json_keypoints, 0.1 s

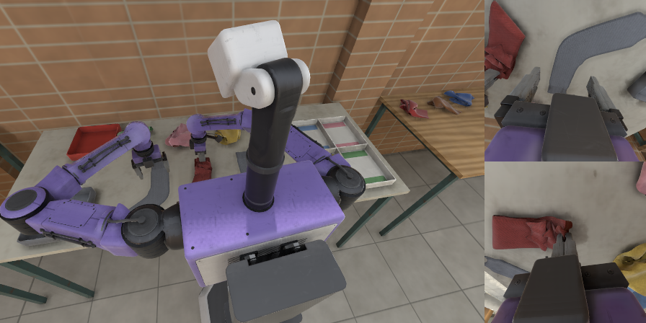R 548 89 853, -2 1 -100, 99 -11 -2, 5. L 443 290 939, 0 0 -100, -11 99 -1, 94. Base. Camera -184 112 1667, 62 -19 -76, -26 -96 3
{"right": {"points": [550.4, 87.7, 972.6, 535.7, 90.2, 852.9, 560.3, 87.4, 852.4]}, "left": {"points": [442.4, 290.3, 1059.5, 436.3, 346.3, 939.2, 449.1, 233.1, 939.8]}, "base": [0.0, 0.0, 0.000]}

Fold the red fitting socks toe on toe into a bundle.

{"right": {"points": [542.8, 89.8, 990.5, 532.8, 91.7, 870.5, 552.6, 89.3, 870.5]}, "left": {"points": [443.2, 291.0, 1059.8, 437.2, 347.0, 939.4, 450.0, 233.7, 940.1]}}
